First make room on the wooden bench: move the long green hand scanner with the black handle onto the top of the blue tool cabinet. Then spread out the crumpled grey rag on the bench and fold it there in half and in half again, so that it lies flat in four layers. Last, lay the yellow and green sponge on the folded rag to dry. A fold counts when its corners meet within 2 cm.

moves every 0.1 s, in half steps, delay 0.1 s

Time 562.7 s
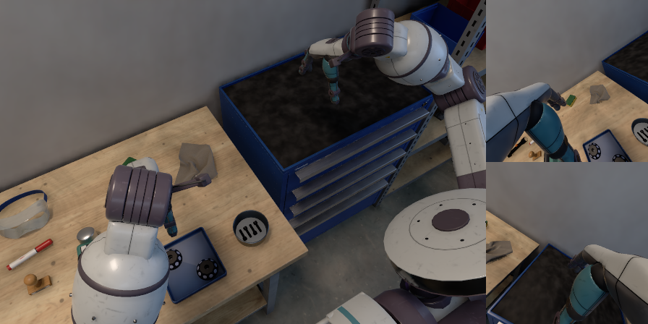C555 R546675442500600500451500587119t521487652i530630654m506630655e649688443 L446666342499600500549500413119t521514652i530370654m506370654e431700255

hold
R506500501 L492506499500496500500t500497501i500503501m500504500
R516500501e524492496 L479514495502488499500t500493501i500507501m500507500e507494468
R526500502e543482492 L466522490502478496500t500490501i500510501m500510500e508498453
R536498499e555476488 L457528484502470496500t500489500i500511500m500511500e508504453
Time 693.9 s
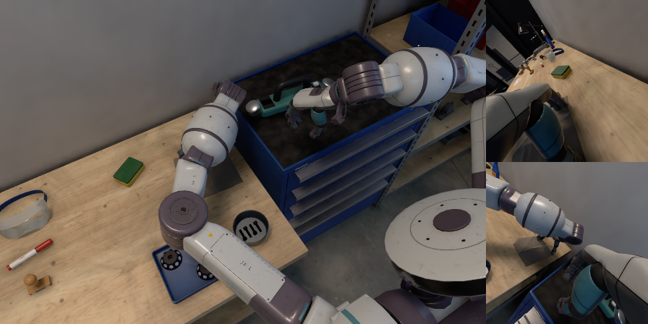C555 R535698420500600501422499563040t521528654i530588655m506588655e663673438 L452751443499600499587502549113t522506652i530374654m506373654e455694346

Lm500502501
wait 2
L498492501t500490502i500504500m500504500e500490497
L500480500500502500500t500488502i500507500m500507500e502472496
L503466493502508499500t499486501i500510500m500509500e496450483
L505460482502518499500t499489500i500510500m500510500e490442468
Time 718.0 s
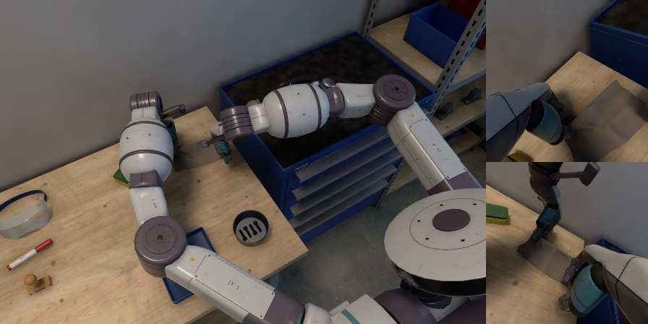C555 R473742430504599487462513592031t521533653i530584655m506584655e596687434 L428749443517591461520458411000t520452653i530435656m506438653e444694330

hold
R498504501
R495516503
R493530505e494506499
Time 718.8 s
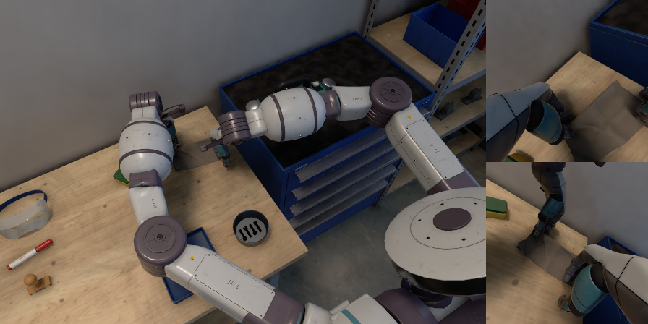C555 R472749431505599487462514592031t521533653i530584655m506584655e594689434 L428749443517591461520458411000t520452653i530435656m506438653e444694330

R500514500
hold
hold
hold
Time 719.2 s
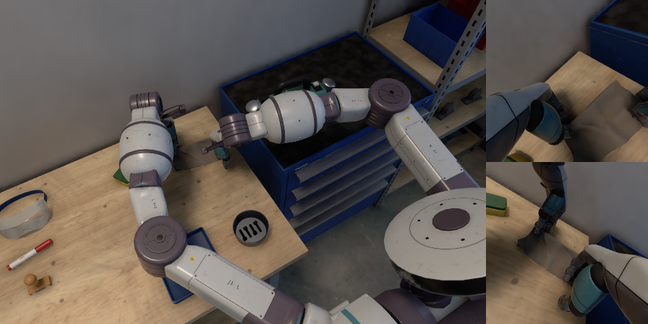C555 R472751431505599487462514592030t521533653i530583655m506584655e594690434 L428749443517591461520458411000t520452653i530435656m506438653e444694329

hold
hold
R498502501
R499502506
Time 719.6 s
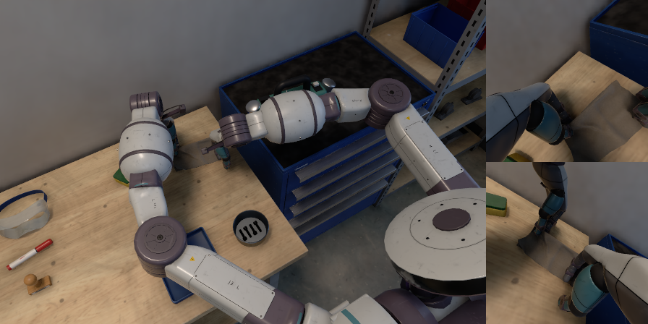C555 R472751431505599487462514592030t521533653i530583655m506584655e594690434 L428749443517591461520458412000t520452653i530435656m506438653e444694329

R501502512
R502502513
R500502514
R500500514
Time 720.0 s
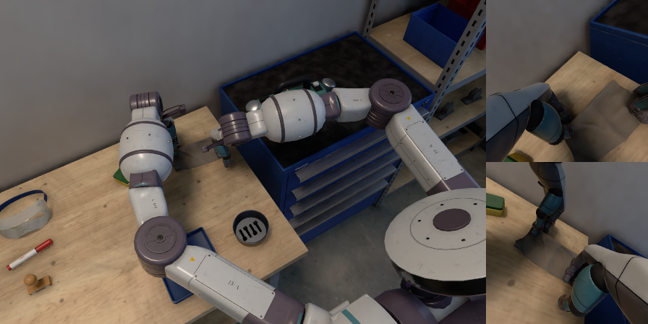C555 R472751433505599487462514592030t521533653i530582654m506583655e595691435 L428749443517591461520458411000t520452653i530435656m506438653e444694329

R502500513
R500502507
hold
hold
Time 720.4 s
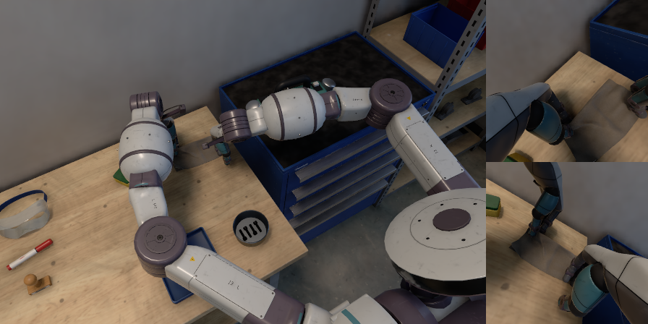C555 R472751435505599487462514592030t521533653i530583654m506584655e595691435 L428749443517591461520458411000t520452653i530435656m506438653e444694329

Ri500502500
hold
hold
hold
Ri500501501
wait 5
Ri500502500
hold
hold
hold
hold
R499500506
R497500510
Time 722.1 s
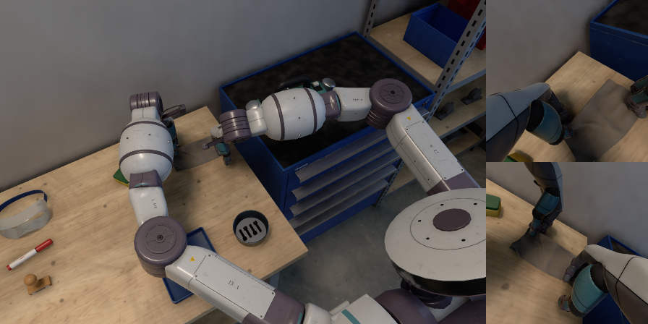C555 R472751435505599487462514592031t521533653i530584655m506584655e595691435 L428749443517591461520458411000t520452653i530435656m506438653e444694329

R496500512
R495500511
R497500507
hold
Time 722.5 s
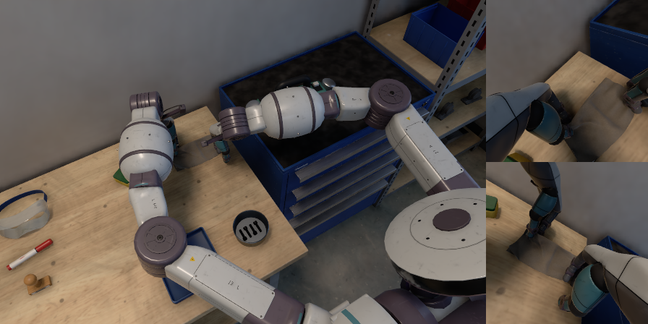C555 R471751437505599487462514592031t521533653i530584655m506584655e595691435 L428749443517591461520458411000t520452653i530435656m506438653e444694329

Ri500500501
hold
hold
Ri500500499
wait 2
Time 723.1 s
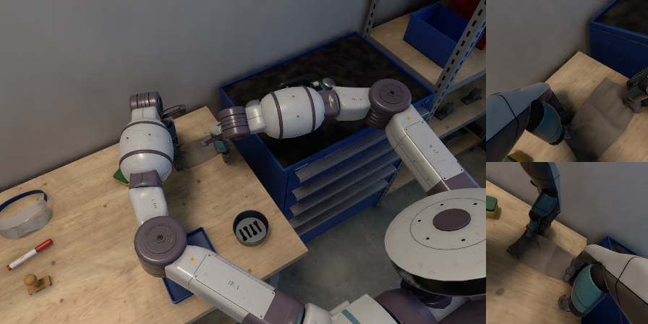C555 R471751438505599487462514592031t521533653i530583654m506584655e595691435 L428749443517591461520458411000t520452653i530435656m506438653e444694329

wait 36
R500494500 L498498501t505467485i499526488m500508495
R500486500 L500496503t503480492i499514494m500500498
R502482499 L500494503t502501498i500495499m500488501
R502484496 L500494503t501513500i501485500m500482502
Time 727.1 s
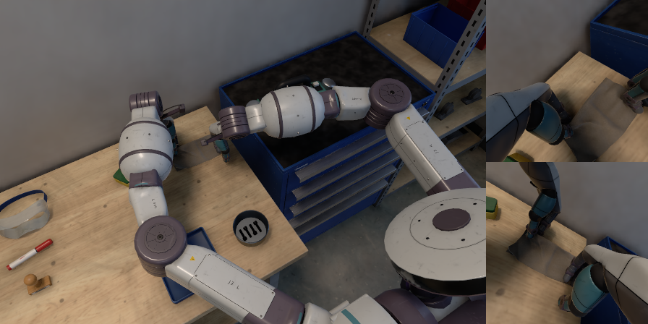C555 R471749438505599487462514592031t521533653i530584654m506584655e595690435 L428749443517591461520458411000t520451653i529434656m506436653e444694330

R502486496 L500496503t502516501i501482500m500482502
R502484496 L498496504t501515501i501486499m500490500
R504480492500496500500 L496488508504506502500t500506500i500495499m500497500
R508474487501494502500 L495480513507514503500t500501500i500501499m500501500
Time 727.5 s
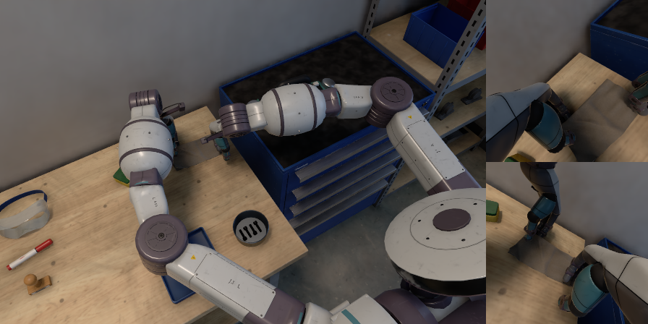C555 R472746437505599487462514591031t521533653i530584654m506584655e596688435 L428748444517591461520458411028t522466653i530417655m506418654e445693331

R513464481503492500500 L494470519512522504500
R518458477503488500500 L493462525515528504500t500499500
R527456476501486502500 L495456521518532505500e502490499
R539454475502486503500 L502456513521536505500e493492483
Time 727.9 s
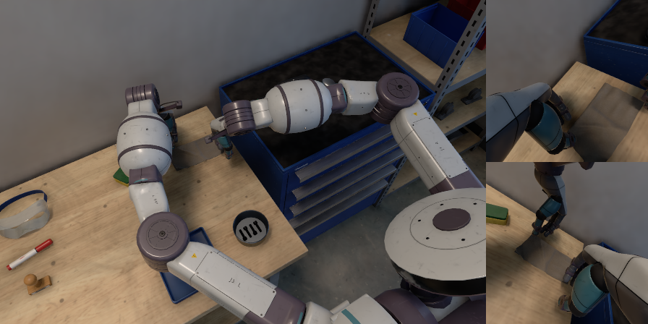C555 R475738432505599490455511589031t521533653i530584654m506584655e601684436 L426741449508594468504468405026t522466653i530419654m506419655e446692332

R551452472502484503500 L518454497523538506500e480494461
R557448470504482502500 L531458481522540504500e473500448
R561446469504480502500 L537474476517540500500e477508450
R565452471501480502500 L535494480513542498500e484518467
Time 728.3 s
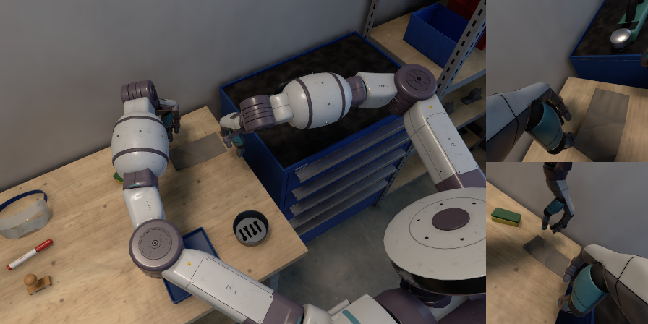C555 R486727426503600493444507582031t521533653i530584654m506584655e614679438 L430732448497599483477483404026t522466653i530419654m506419655e441692323

R570462478501480502500 L531508488508544494500
R572464481503482500500 L527512493507544493500
R580474478503482500500 L530520491506544491500
R580476478501480502500e588494507 L530518491504546492500
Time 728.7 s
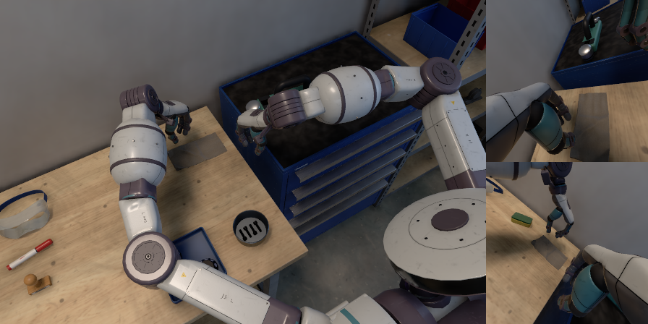C555 R502719421502600497432504574031t521533653i530584654m506584655e631677441 L437733445495600492447491416026t522466653i530419654m506419655e440698322

R578482482501482502500 L530520494505546494500
R571486487503484500500 L529520496505544494500
R560492487501486502500 L523520494503538493500
R547490491500488500500 L519516496501530494500e509510520
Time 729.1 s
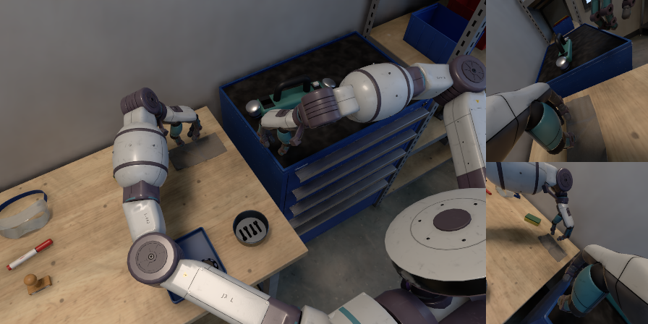C555 R518715417500600500423500564031t521533653i530584654m506584655e648677441 L443737444498600499422497438026t522466653i530419654m506419655e441703326

R535494495500492500500 L515512497500522497500
R524494496500494500500 L510506498502516499500
R512498496
L502502499499502498500
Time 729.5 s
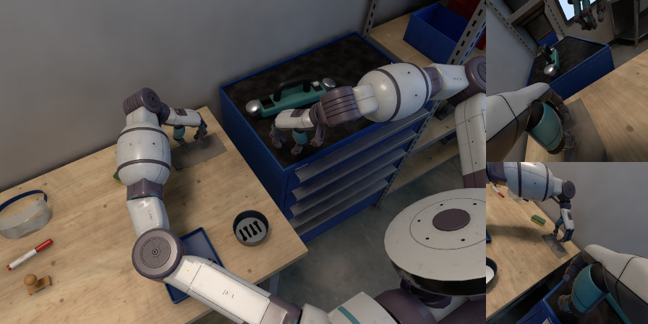C555 R525713416499600500420499559031t521533653i530584654m506584655e654678441 L446739444500600501413500451026t522466653i530419654m506419655e442704328

hold
hold
L500500500500492500500t500502500i500497500m500497500
L500500500500484500500t500506500i500494500m500494500
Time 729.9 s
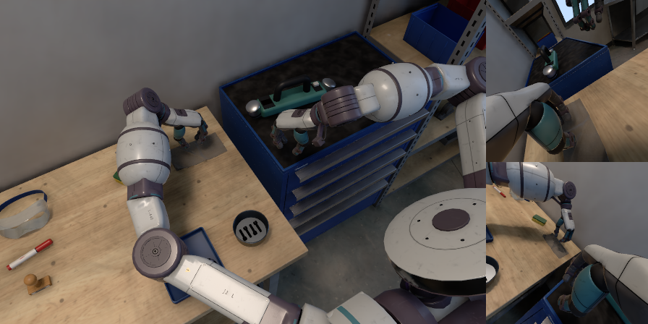C555 R525714416499600500420500559031t521533653i530584654m506584655e654678441 L446739444500600500413500450026t522466653i530419654m506419655e442704327

L500500500500474500500t500509500i500491500m500491500
L498500501500464500500t500510500i500491500m500490500
L500498500500454500500e480492451
L500498500501444502500
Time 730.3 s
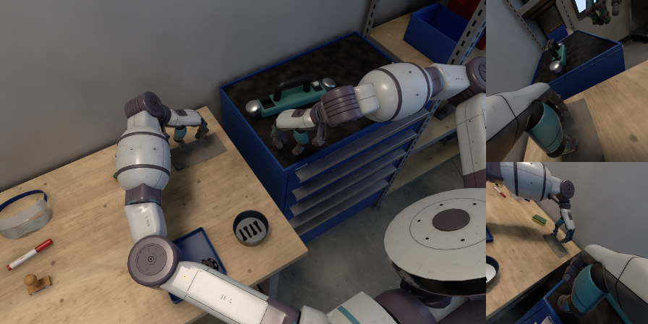C555 R525714416499600500420500559031t521533653i530584654m506584655e654678441 L446739444500600499426499432046t521475653i530409654m506409655e439703320

L503496500503434500500m500499500e478478437
L503498500503428500500
L501498502503426500500
L503498500503426500500e492466464
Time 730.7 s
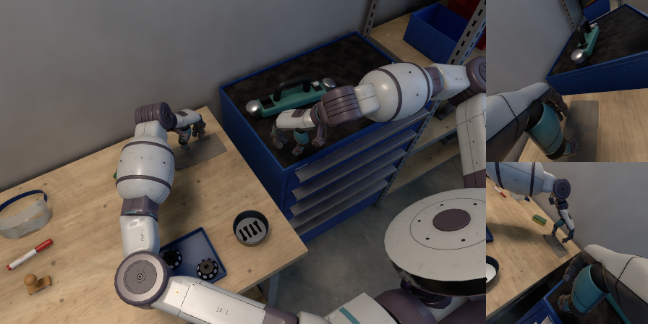C555 R525714416499600500420500559031t521533653i530584654m506584655e654678441 L446739444500600499469498405050t521477653i530407654m506406655e435698309

R501500502 L503498500503428500500
L503498500503428500500
L504498502501426502500
L502498503501422502500
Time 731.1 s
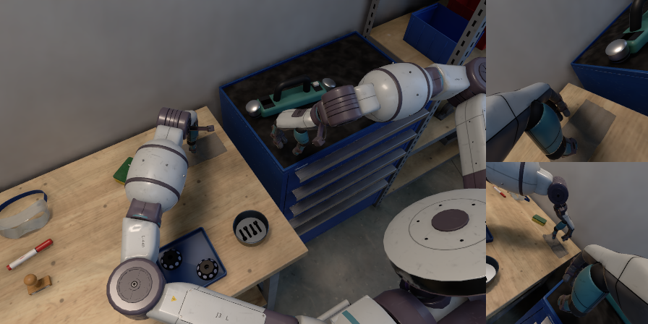C555 R525713416499600500420500559031t521533653i530584654m506584655e654679441 L446739444501600499523499403050t521477653i530407654m506406655e435692306

L502500503500418503500
L502502503500414503500
R500500500 L502502503500412503500e528476568
L501502502498410504500
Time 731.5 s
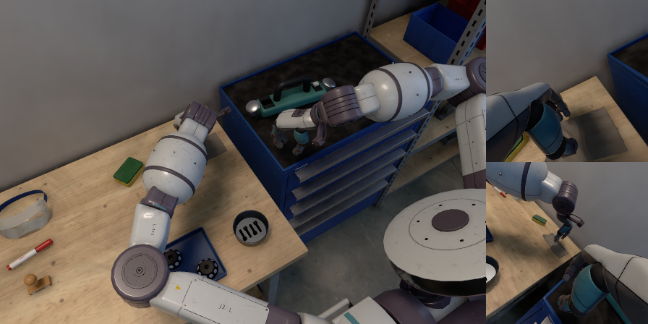C555 R525714416500600500420500559031t521533653i530584654m506584655e654678441 L447739444501600501576499435050t521477653i530407654m506406655e439688316

L501500502497410502500e542476583
L502504503497416502500
L502502503497424502500
L501504502497432502500e541494569
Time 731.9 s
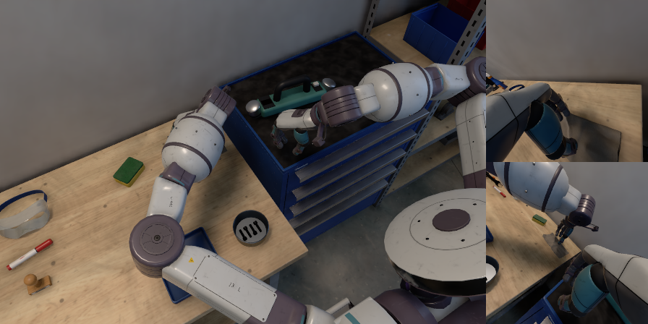C555 R525714416500600500420500559031t521533653i530584654m506584655e654678441 L447739445501600501600499493050t521477653i530407654m506406655e447685332

L500502500497442502500e543472558
L502500499497454502500e541462547
L503496500497462502500e536466538
L500500500498472501500e527478528
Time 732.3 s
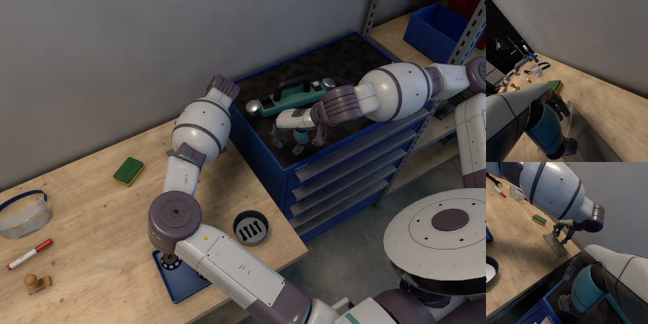C555 R525713416500600500420500559031t521533653i530584654m506584655e654678441 L447740445500600500594499533050t521477653i530407654m506406655e455679342

L498500501498482501500e520482518
hold
hold
L500498500500500500500
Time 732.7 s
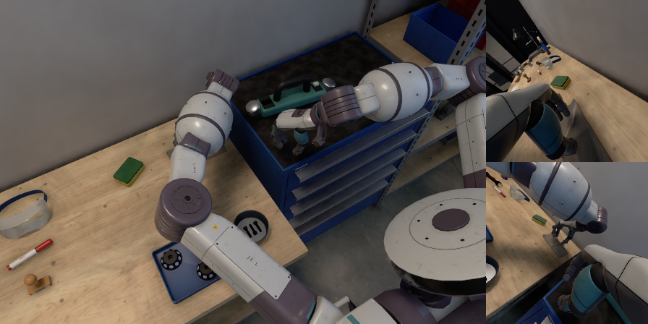C555 R525714416500600500420500559031t521533653i530584654m506584655e654678441 L447740445500600500590500543050t521477653i530407654m506406655e457677344

hold
L500502500
L499516498500498500500
L499532498500496500500
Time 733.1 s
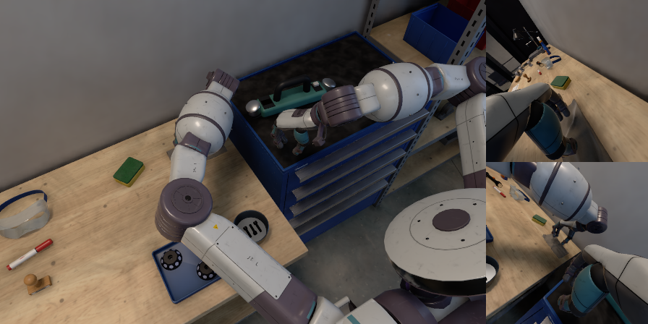C555 R525713416499600500420500559031t521533653i530584654m506584655e654678441 L447740445500600500590500544050t521477653i530407654m506406655e457678344

L499538498500496500500
L500534500
L500528500
L502526499e501506504
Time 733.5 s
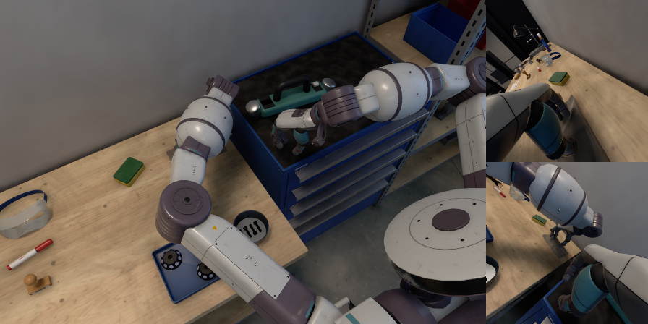C555 R525714416499600500420500559031t521533653i530584654m506584655e654678441 L447748445500600500589500545050t521477653i530407654m506406655e457682345

L502518499
hold
hold
hold
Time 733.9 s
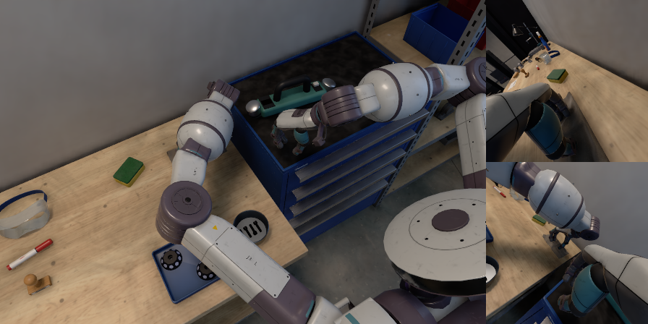C555 R525713416499600500420500559031t521533653i530584654m506584655e654679441 L447750445500600500589500545050t521477653i530407654m506406654e457682345

L500504500
L500506500
L500508500
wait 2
Li499499501m500501500
hold
Lt500500501
hold
Lt500498500i500503500m500503500
Lt500495500i500506500m500505500
Lt500494499
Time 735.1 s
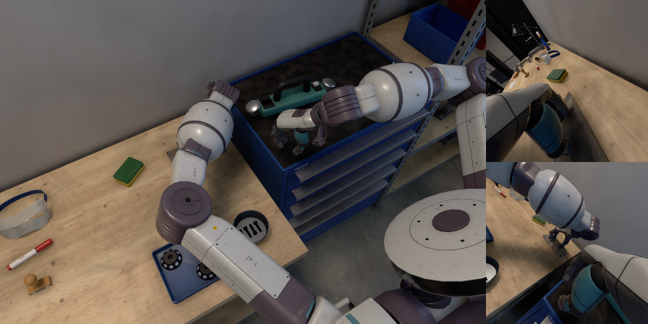C555 R525713415499600500420499559031t521533653i530584654m506584655e654679441 L447750445500600500589500545046t521476653i529409655m506410654e457682345

Lt500495500i500507500m500505500
Lt500495500i500507500m500505500
Li500507499m500505500
Lt500495500i500507499m500505500
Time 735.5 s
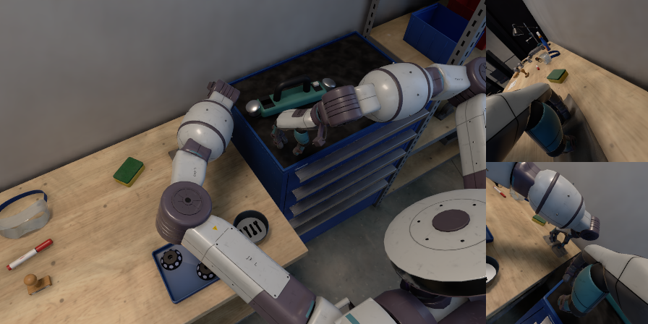C555 R525713415499600500420499559031t521533653i530584654m506584655e654679441 L447750445500600500589500545035t521471654i529416655m506416654e457682345

L498510501t500495500i500506500m500505500
Lt500494500m500505500
Lt500494500i501505500m500505500
Lt500494500i501506500m500505500
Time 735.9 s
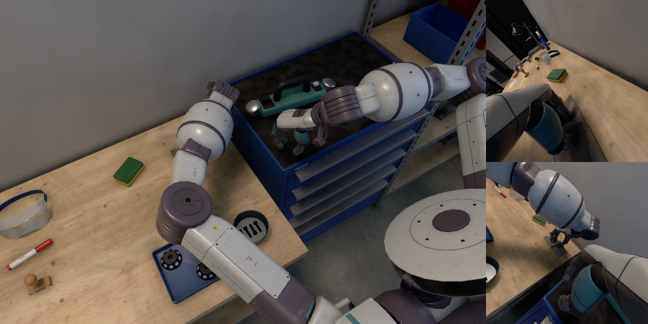C555 R525713415499600500420499559031t521533653i530584654m506584655e654679441 L447750445500600500589500545024t521467654i530422655m506422654e457682345

Lt500494500i500506500m500505500
Lt500493499i500506500m500505500
Lt500493499i500506499m500505500
L497508500t500493499i500506499m500505500
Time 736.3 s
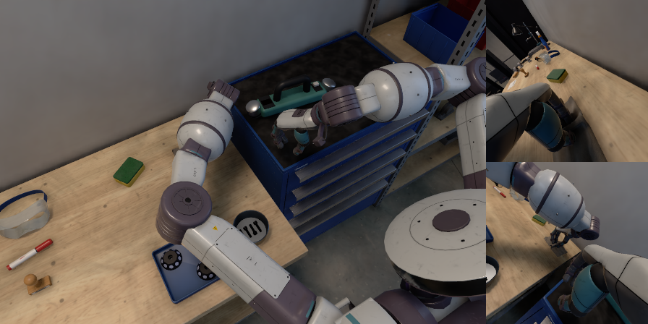C555 R525713415499600500420499559031t521533653i530584654m506584655e654679441 L447750445500600500589500545012t521461653i530429655m506428654e457682345

L500508500i500505500m500505500
L500508500t500495500i500504500m500505500
Lt501496500i500504500m500505500
Lt500495500i500505500m500505500
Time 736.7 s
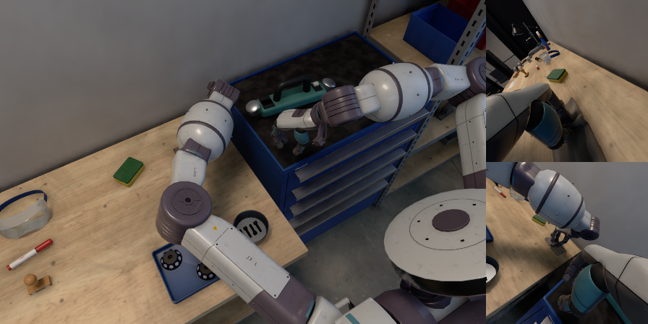C555 R525713416499600500420499559031t521533653i530584654m506584655e654679441 L447750445500600500589500545002t521456653i530435655m506434655e457682345

Lt500495500i500505500m500505500
Lt500494500m500504500
Lt501487496i499509497m500504498
Lt503474490i498518492m501508495
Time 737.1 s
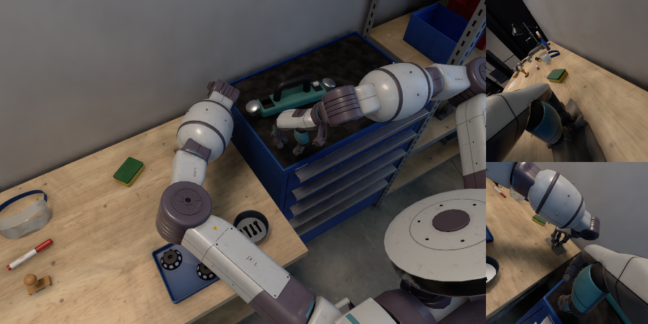C555 R525713415499600500420499559031t521533653i530584654m506584655e654679441 L447750445500600500589500545000t521455654i530436655m506438655e457682345

Lt505463483i498526488m501512493
Lt505463484
hold
hold
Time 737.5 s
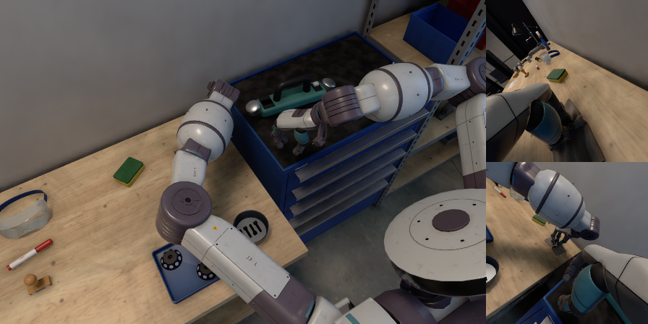C555 R525713415499600500420499559031t521533653i530584654m506584655e654679441 L447750445500600500589500545000t520454654i530436655m505440654e457682345

Lm502510495
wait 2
L498504501
hold
L498502501
L500498500
L505488504503500493500
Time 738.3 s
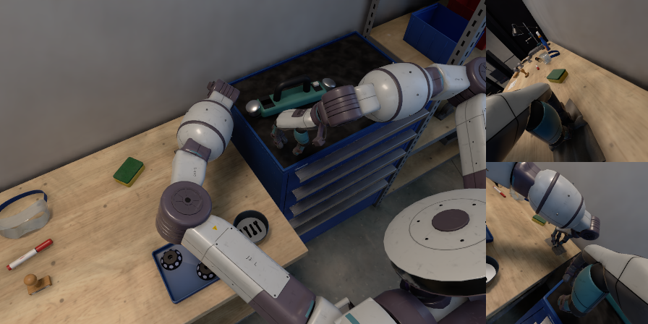C555 R525713416499600500420500559031t521533653i530584654m506584655e654679441 L447750445500600500589500545000t521454654i530436655m505440654e457682345

L510474508508500484500
L517458510513500476500
L524452510515500472500
L526458513517500468500e486494480
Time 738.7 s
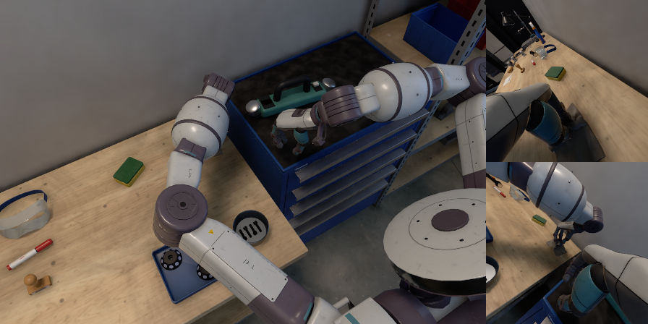C555 R525713416499600500420500559031t521533653i530584654m506584655e654679441 L452742447516598508588483545000t521454654i530436655m505440654e454681342

L529470516516500467500
L530474518516500467500
L532478517516498467500
L530476515517498468500
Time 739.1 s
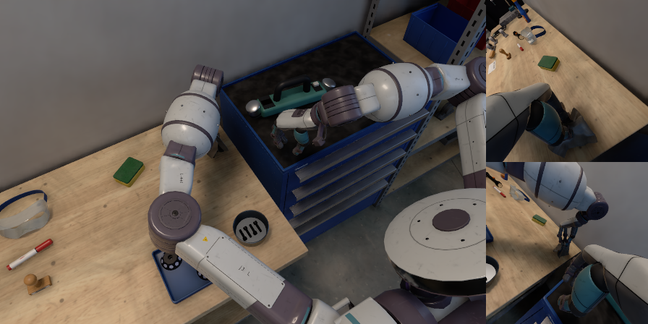C555 R525714416499600500420500559031t521533653i530584654m506584655e654678441 L459736451539590519580457541000t521454654i530436655m505440654e451683338

L528478515515500470500
L522482511513500476500
L516488508510500483500
L508494504506500491500
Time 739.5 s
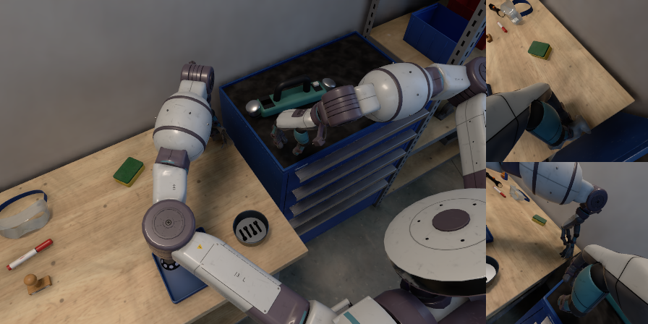C555 R525713416499600500420500559031t521533653i530584654m506584655e654678441 L465731454553580527571440537000t521454654i530436655m505440654e449686336

hold
hold
hold
hold
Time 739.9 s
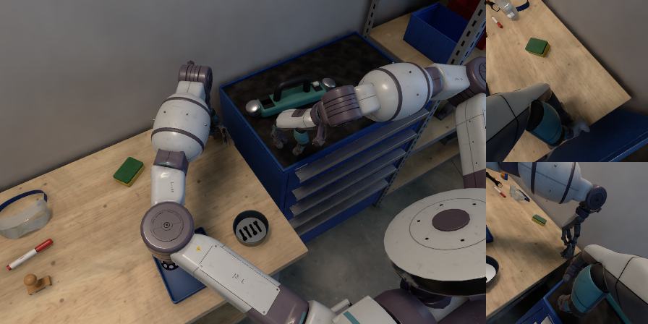C555 R525714416499600500420500559031t521533653i530584654m506584655e654678441 L465731454554579528570439536000t521454654i530436655m505440654e449687335

hold
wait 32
L485510493e495500493
L470520485e488504484
L458522478e484510477
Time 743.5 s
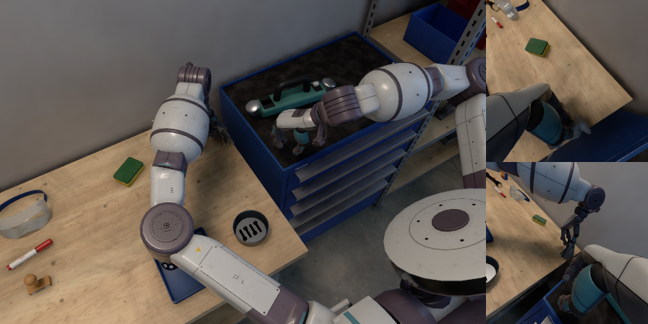C555 R525714416499600500420500559031t521533653i530584654m506584655e654679441 L463734453554579528570439536000t521454654i530436655m505440654e448687334

L455518478e483512475
L456518475e484512477
L457518477e484510474
L457518477e486510476
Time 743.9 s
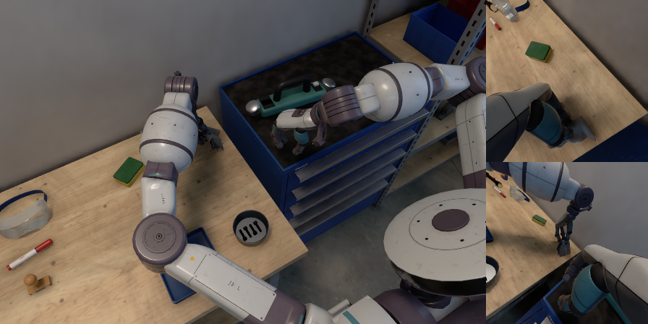C555 R525714416499600500420500559031t521533653i530584654m506584655e654679441 L453737448555579528570439536000t521454654i530436655m505440654e444690328

L455518478e487508478
L454518476e487508475
L456518475
L456518475
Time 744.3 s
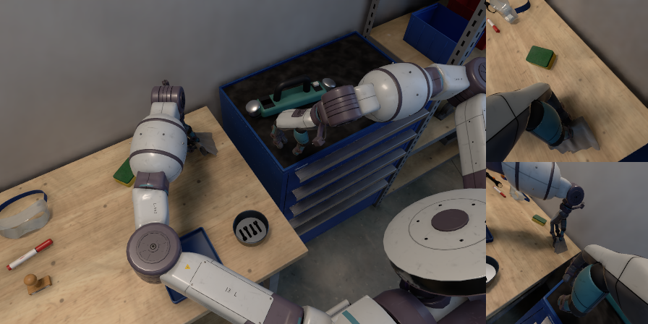C555 R525713416499600500420500559031t521533653i530584654m506584655e654679441 L443741443555579528570439536000t521454654i530436655m505440654e441692323

L457518477
L455520478
L458520478
L461518479
